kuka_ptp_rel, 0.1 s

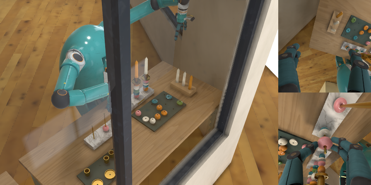R joints 69 87 -70 139 91 -67 -128, 286 -225 129, -5 20 -98, -97 -25 0, 32, tips 0 -25 145, 12 25 146, -12 23 146. L joints 94 81 -52 89 -76 115 -56, 445 367 394, 0 0 -100, 0 -100 0, 126, tips 0 75 145, 12 -74 147, -12 -74 147. Torso joints 480. Base. Camera 963 -1331 1432, -32 67 -67, 90 44 1

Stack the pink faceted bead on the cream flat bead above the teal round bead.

R: PTP_REL {A1 -0.32, A2 -0.12, A3 -0.16, A4 -0.23, A5 -0.38, A6 0.19, A7 -0.17}
R: GRIP(16.6)
